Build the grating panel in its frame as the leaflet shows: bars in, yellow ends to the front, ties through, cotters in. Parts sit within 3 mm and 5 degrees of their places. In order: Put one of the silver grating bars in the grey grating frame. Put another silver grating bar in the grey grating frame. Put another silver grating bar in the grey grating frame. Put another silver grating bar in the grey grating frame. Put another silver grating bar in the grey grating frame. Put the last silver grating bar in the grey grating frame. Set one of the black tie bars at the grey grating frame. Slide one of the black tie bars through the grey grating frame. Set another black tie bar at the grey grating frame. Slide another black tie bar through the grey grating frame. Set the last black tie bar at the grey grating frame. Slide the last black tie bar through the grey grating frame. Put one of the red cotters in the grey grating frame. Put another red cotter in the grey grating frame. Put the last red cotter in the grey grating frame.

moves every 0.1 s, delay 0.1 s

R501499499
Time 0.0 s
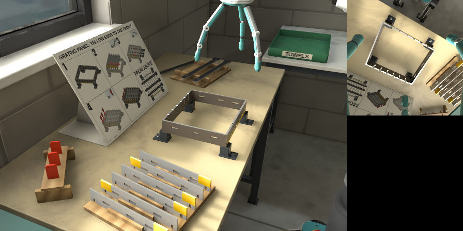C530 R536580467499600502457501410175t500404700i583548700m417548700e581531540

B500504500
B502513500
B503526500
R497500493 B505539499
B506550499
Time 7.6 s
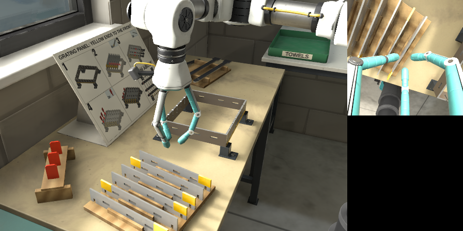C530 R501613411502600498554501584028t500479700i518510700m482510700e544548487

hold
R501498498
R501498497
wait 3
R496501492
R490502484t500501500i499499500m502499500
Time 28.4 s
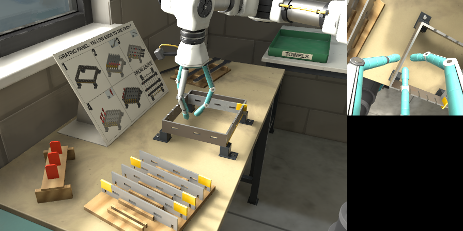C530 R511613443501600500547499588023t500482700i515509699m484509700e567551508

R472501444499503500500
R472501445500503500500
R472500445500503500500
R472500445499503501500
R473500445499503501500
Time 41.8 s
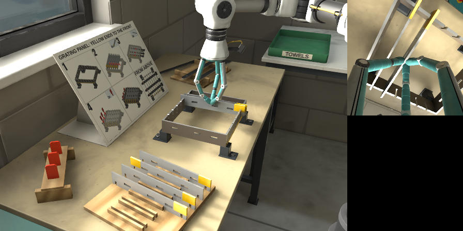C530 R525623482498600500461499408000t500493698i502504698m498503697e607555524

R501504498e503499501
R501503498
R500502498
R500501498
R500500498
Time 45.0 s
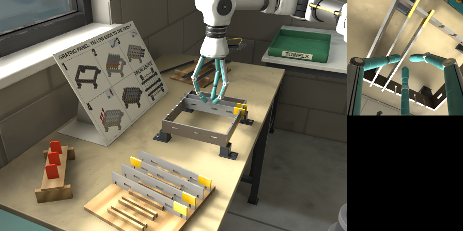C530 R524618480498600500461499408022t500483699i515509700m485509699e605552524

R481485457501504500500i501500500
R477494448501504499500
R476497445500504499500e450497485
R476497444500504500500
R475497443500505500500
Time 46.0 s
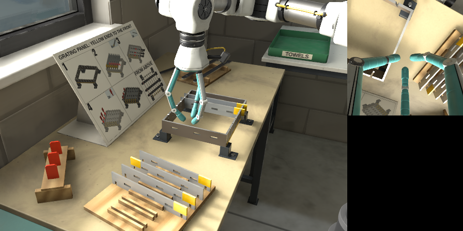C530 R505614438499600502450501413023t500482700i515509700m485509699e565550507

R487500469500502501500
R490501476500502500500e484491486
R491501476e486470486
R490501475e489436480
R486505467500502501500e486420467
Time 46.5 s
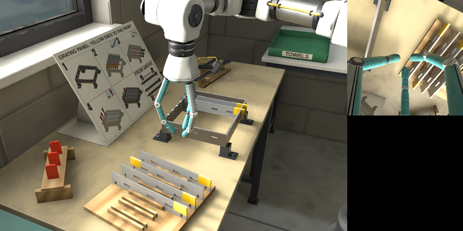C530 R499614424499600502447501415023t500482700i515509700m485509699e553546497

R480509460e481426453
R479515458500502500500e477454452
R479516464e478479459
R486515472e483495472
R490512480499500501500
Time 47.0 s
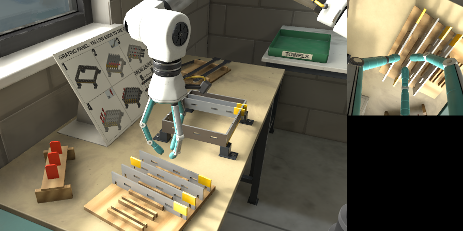C530 R491621407500600503445502416023t500482700i515509700m485509699e542519475

R495507488e494500490
hold
hold
hold
R500499499
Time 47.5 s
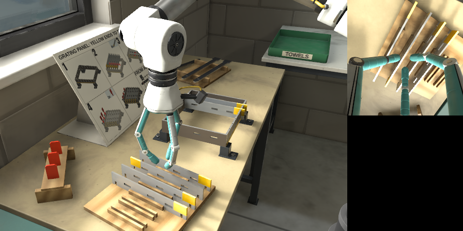C530 R489622405499600502446501416023t500482700i515509700m485509699e541518473

R500499499t500501500
R500501499
R501504498t500502500i498499500m501499500
R501506498t500504499i494497499m505497499
R501506499t500501500i499499500m501500500
R500506499
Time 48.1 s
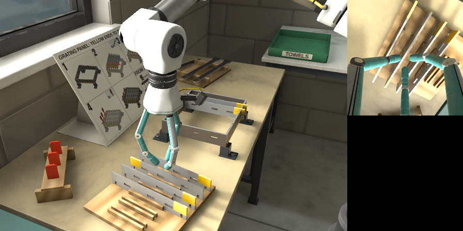C530 R489624405499600502446501416016t500485699i512507699m488507699e540519473

R500506499t500499501m499501501e499501499
R500506499
R500506499
R500506499
R501506499
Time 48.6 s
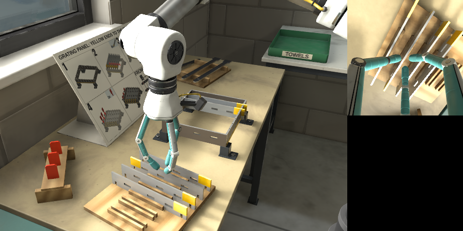C530 R489627405499600502446501416019t500484700i514508699m487508700e540520472

R501506499e499501499
R501506498
R500506498
R500506498
R500506499
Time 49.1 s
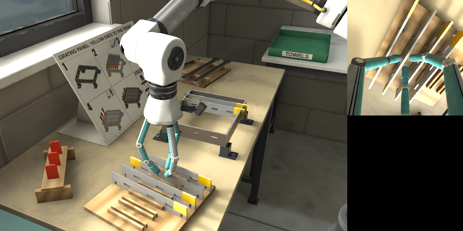C530 R489630405499600502446501416019t500484700i514508699m487508700e539520471

R501505499
R501504498e499501499
hold
hold
R500499499
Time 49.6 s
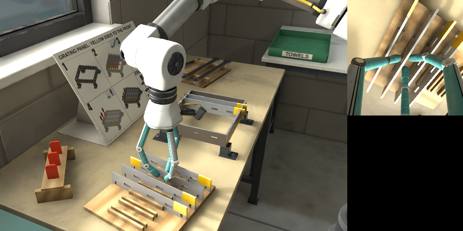C530 R489633404499600502446501416019t500484700i514508699m487508700e539521470

hold
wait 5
Rt500505500i497499500m503498500
Rt500506500i496498500m505497500
Rt500506500i496498500m505497500
Rt500506500i496498500m505497500
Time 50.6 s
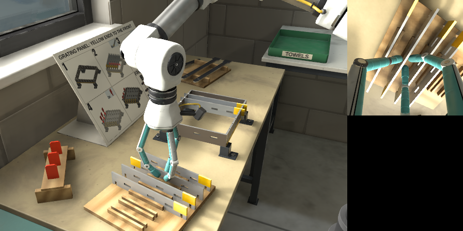C530 R489632405499600502446501416012t500489700i511507699m489506700e539521470

Rt500503500i496497500m505497500
Rt500501499i496497500m500499499
Ri495497500
Ri495496499
Rt500510496i491494495m511493496
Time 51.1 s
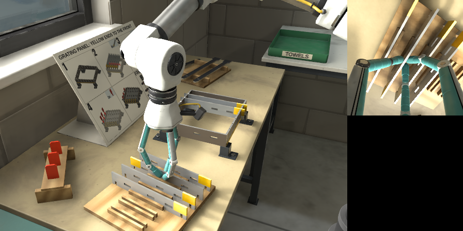C530 R489632405499600502446501416005t500490700i506505700m492505699e539521470

Rt500522491i477486487m525485488
Rt500533484i465478477m537478478
R500499499t500534483i466477477m534477478
Rt500532484
Rt500532485i466476477
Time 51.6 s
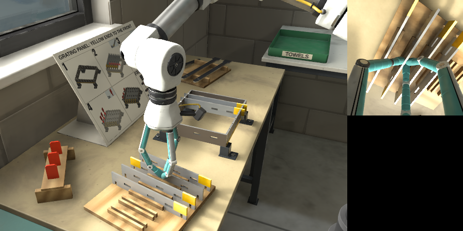C530 R489633405499600502446501416000t500493698i502504698m498504698e539521470

R501497499t500531485
R501489499
R500479499
R500467500i467476478m533476479
R502458501500499500500
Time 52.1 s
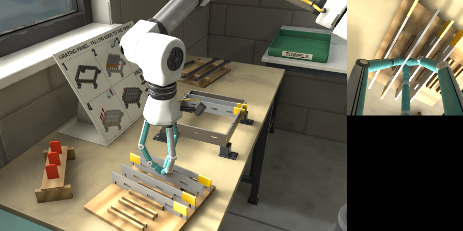C530 R489629405498600502446501416000t500493698i502504698m498504698e539520471

R503453503500495500500
R504455506500490500500
R505466508500484500500i468475478m532476479
R507478512500480499500
R508488514501478499500
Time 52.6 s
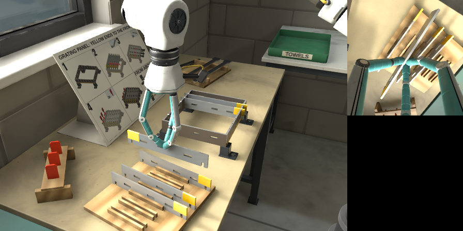C530 R490611407498600501457500409000t500493698i502504698m498503698e545512474

R509493515501477500500
R509496514500477500500
R508497514500477500500i468474478m532475479
R508498515500477500500
R508499515501477500500
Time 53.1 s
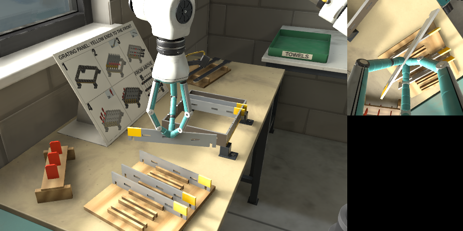C530 R494609414498600500495500400000t500493698i502503698m498503698e550514483

R508498515501477500500
R508498515501477500500
R508498515500477500500
R508498515500477499500t501532485m531475479e511505515
R508498514500477500500
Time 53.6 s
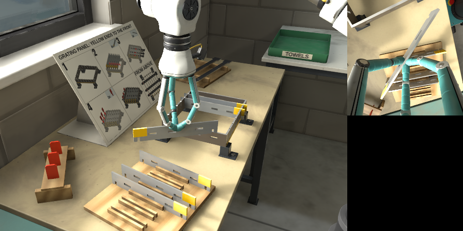C530 R498609419498600500527501404000t500493698i502503698m498503698e554516489

R508498513501477500500
R508499513501477500500
R508499514500477500500t501532485i469473478m530475480
R508498515500477500500
R508498515500477500500
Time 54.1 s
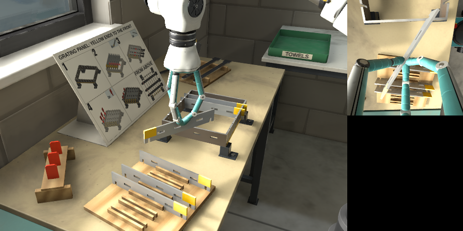C530 R502609425498600499559501419000t500493698i502503698m498503698e559518495

R508497514500477500500
R508498514500477500500
R508498514501477500500
R509499515501477500500
R508499514501477500500t501532485m529474480
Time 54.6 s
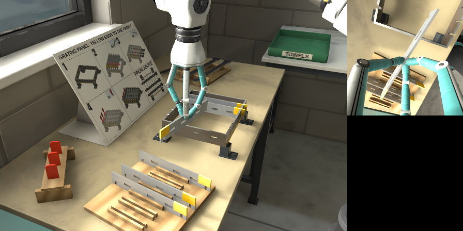C530 R506609432498600499584501445000t500493698i502503698m498503698e564521501

R509498515500477500500e515505512
R508498514500477500500
R508497514500478500500
R508498514500478500500
R507498514500477500500
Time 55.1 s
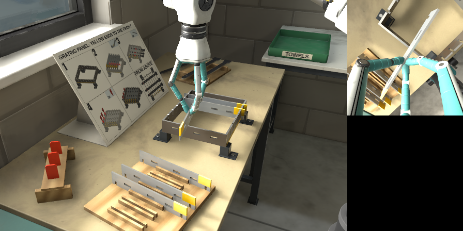C530 R511609439499600498597501478000t500493698i502503698m498503698e570523506

R508498514500477500500t501532484i470473478m528474480
R508498514501477500500
R508498515501477500500
R508498515501477500500
R508498515500477500500t501533484m527475481e517504509
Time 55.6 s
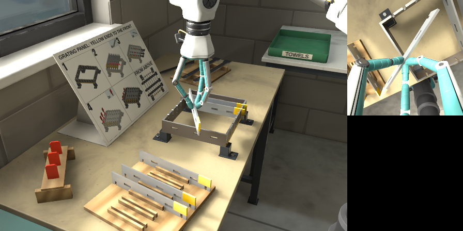C530 R515609446499600498599501513000t500492698i502502698m498502697e576526510

R509499515500477500500
R508499514500477500500
R508498514500477500500t501533485i471473479
R508498513500477500500
R507498513500477500500t501533485m526475482
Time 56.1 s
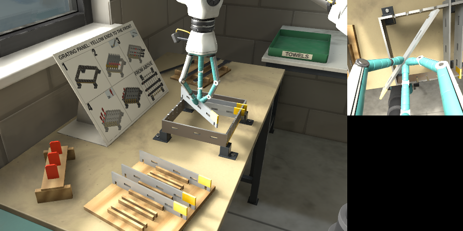C530 R520609455500600497586501550000t500492699i502502698m498502697e584529515

R507498514501477500500t501533484
R507497514501477500500
R508497514501477500500
R508498515500477500500e518504507
R509499516500477500500
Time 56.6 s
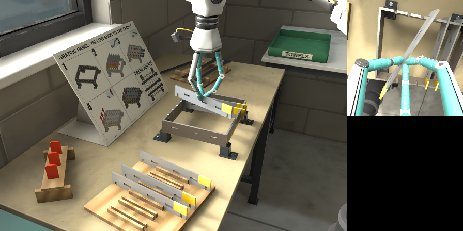C530 R523609462501600498566501575000t500492698i502502698m498502697e589531517

R510500517500478500500
R511502518500481500500t501533484i472472479m525475482
R510505519500485500500t501533484
R510508518t501534484
R508508514t501534484m525475483
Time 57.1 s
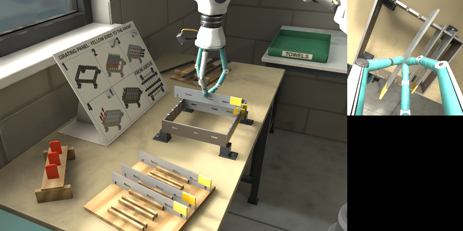C530 R527611472501600498541501591000t500492698i502502698m498502697e597533520

R505505508t501534484
Rt501534484
Rt501534484m524475483
Rt501534484i473472479
Rt501534484
Rt501534484
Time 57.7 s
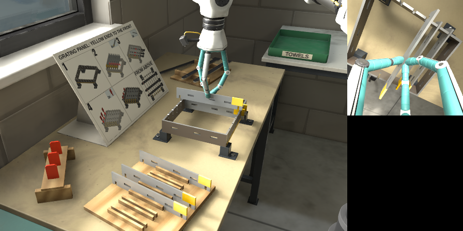C530 R529613475502600498540501592000t500492699i502502698m498502697e601535522

Rt501534484
Rt501534484m523475483
Rt501534484
R501499498t501534484i473471480
R501500499501499500500t501534484m523475484
R502502499502498501500t501534484
R502503500503498501500t501534484
R502504500t501534484
R502504500502499501500t501534484i474471480m522475484
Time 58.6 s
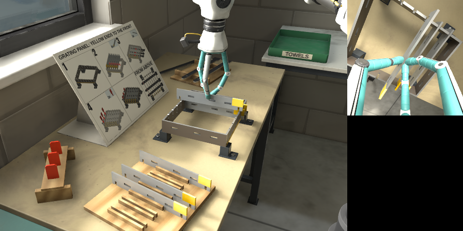C530 R529615475501600500539500592000t500492699i501502698m497502698e601535522

R501504499t501534484
R501505499t501534484
R500505499t501534483
R500505498t501534484
R500503498t501534484
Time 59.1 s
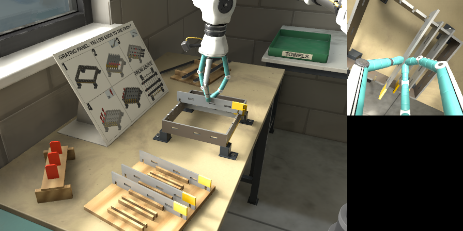C530 R529617476500600502538498593000t500491699i501502698m497502697e601536522

R501502498t501535484i475471480
Rt501535484m521475485
Rt501535484
Rt501535483
Rt501535483
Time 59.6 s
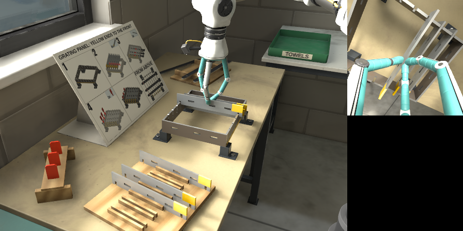C530 R529619476500600502538498593000t500491699i501502698m497502698e601537522

Rt502535483
Rt502535483
R500499499501499500500t502535483
R500499498t502535483m520475485
R500500498501499500500t502535483
R501501498t502535483
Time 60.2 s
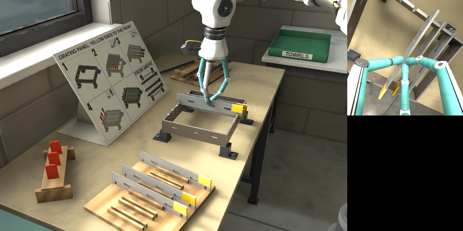C530 R529619476500600502537498593000t500491699i501502698m497502697e601537522

R501503498t502535483e502499500
R501504499t502535483m520474485
R501504499t502535483
R501505499t502535483
R500504499t502535483
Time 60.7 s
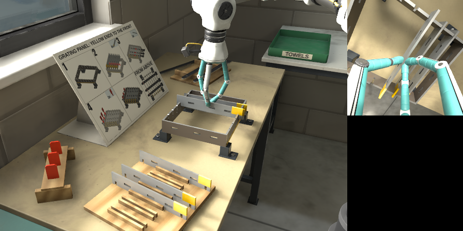C530 R529621476500600503537497593000t500491699i501502698m497501698e601537522

R500504499t502535483
R500503498t502535483
R500504499t502535483
R500503499t502535483
R500503499t502535483m519474485
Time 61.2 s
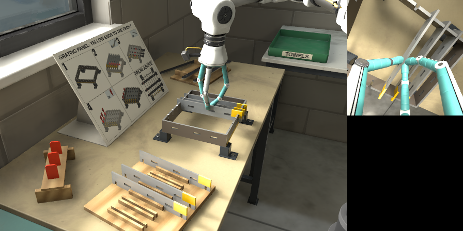C530 R529624476500600503537498593000t500491699i501501698m497501698e600538522

R500502498t502535483
R501501498t502535483i476472481
R501500498t502535483
R501499499t502535483
Rt502535483
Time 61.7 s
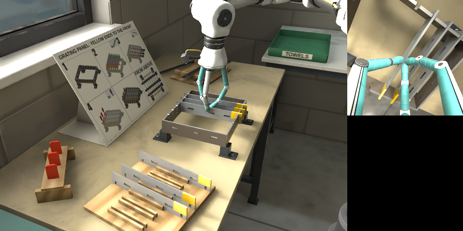C530 R529626476500600503537498593000t500491699i501501698m497501698e600539522

Rt502535483
Rt502535483
Rt502535483m519473485
R500499498t501522491i484485490m513487492
Rt500504499i497497499m502497499
Rt500499500i501500500m499500500
Rt500498500i501500500m499500500
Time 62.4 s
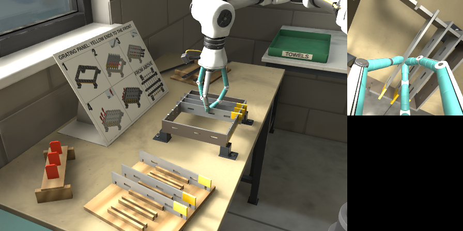C530 R529626476500600503537498593000t500490699i501502698m496502698e600539522

Rt500498500i502500500m498500500
Rt500498500i503500500m498500500
Rt500495500i508503500m494503500
Rt500496500i511505500m492504501
Rt500499500
Ri503501501
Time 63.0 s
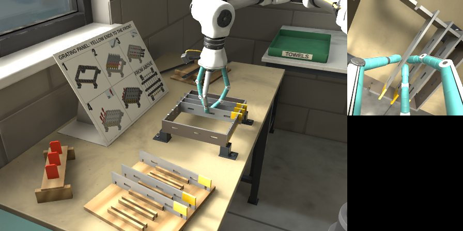C530 R529626476500600503537498593014t500484699i510506699m489506698e600539522

R501496499i501500501
R501489499
R500479497t500498501i501501500m498501501
R497469493
R492466483500501500500t500499500m499501500
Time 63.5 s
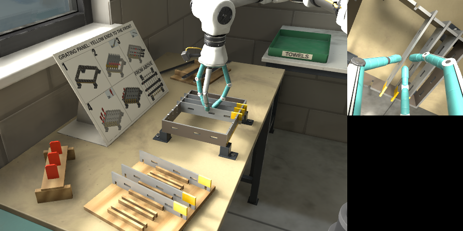C530 R529623476500600503537498593019t500484699i514508700m486508699e600538522

R485474467500502500500e473484491
R479486454500503500500
R475495448499504500500
R474498447499505500500t500499500m499500500
R475499447499505500500
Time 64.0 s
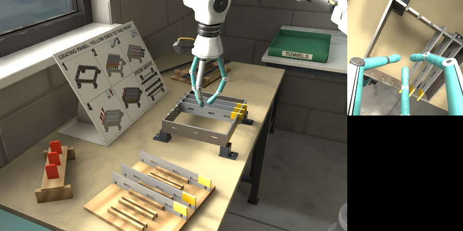C530 R522614462500600502540498592021t500483699i515509700m485509699e587532517

R475499446499504500500e452494474
R474500446499504500500
R473499446499504500500
R473498445499504500500
R473498445499504500500
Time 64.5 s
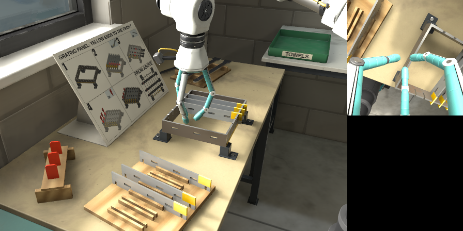C530 R511614438501600501546498589022t500482699i515509700m484509699e564529504

R474498445499504501500
R473499447499505501500i501500500m500501500e464499462
R473500447498504501500
R473503447499504500500
R474508447499503500500
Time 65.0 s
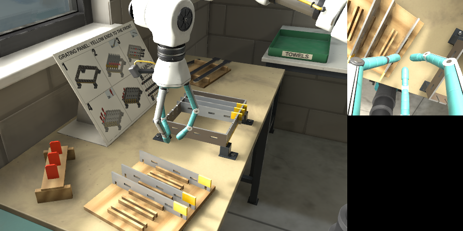C530 R499614414501600500552500586023t500482699i516509700m484509699e546529486

R476512450
R480516457499501501500
R485516466
R489515475
R493510482
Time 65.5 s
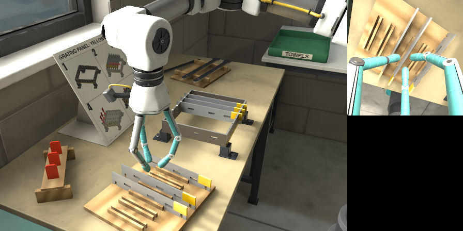C530 R488620392502600499554500584023t500482699i516509700m484509699e533534466

R496505490
hold
R500500498
hold
hold
R500502499
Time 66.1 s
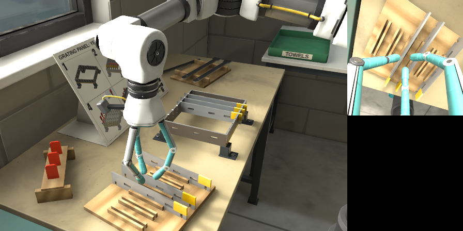C530 R487622389501600498554501584023t500482699i516509700m484509699e532535464

R500505498i499500500m500499500
R500509498
R500511498
R500514498
R500516498
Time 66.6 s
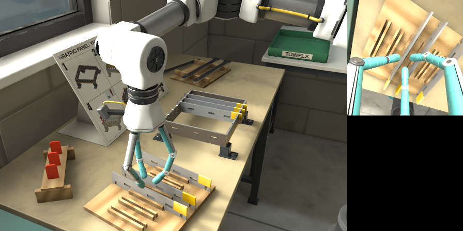C530 R487626389501600498554501584023t500482699i515509700m484509699e531537463

R500515497
R500513498
R500510499
R500508499e500502498
hold
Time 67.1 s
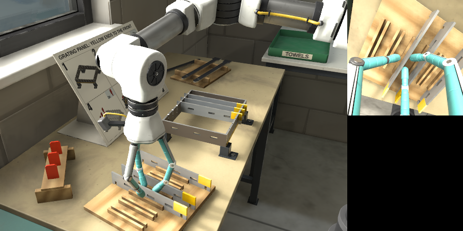C530 R486632388501600498554501584022t500482699i515509700m484509699e531541463

hold
hold
hold
Rt500505500i495497500m504498500
hold
